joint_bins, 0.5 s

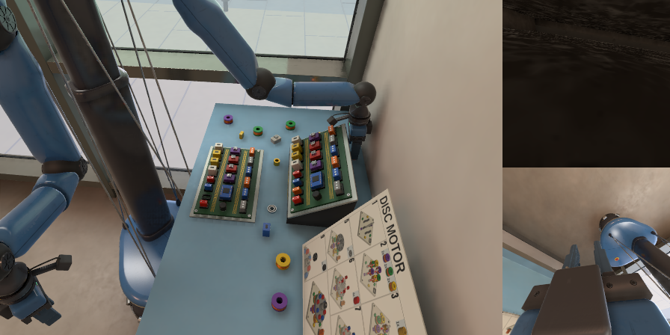R joints 40 -5 116 0 -111 50, 323 -418 57, 0 0 -100, -100 1 0, 30. L joints 39 30 64 0 -88 -3, 512 558 25, 7 5 -100, 58 -82 0, 73. Torso joints 699. Base. Camera 817 -278 761, -49 50 -72, 72 70 0

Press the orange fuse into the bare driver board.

128 128 128 128 128 128 81 128 128 128 128 128 128 179 128 128 128 128
